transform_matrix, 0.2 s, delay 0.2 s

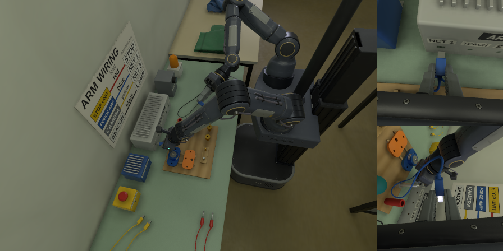R 429 182 242, 51 79 -34, 19 28 94, 13. L 599 347 44, 58 0 -82, 0 -100 0, 15. Base. Camera 290 758 982, 19 -49 -85, -97 -22 -8
right matrix: -0.839 0.192 0.509 0.429 0.544 0.279 0.791 0.182 0.009 0.941 -0.339 0.242; gripper: 0.013
left matrix: 0.818 -0.003 0.575 0.599 -0.004 -1.000 0.001 0.347 0.575 -0.003 -0.818 0.044; gripper: 0.015
base: 0.000 0.000 0.000

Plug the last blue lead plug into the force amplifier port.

right matrix: -0.839 0.192 0.509 0.429 0.544 0.279 0.792 0.182 0.010 0.941 -0.339 0.242; gripper: 0.000
left matrix: 0.819 -0.002 0.574 0.617 -0.004 -1.000 0.002 0.347 0.574 -0.004 -0.819 0.044; gripper: 0.000
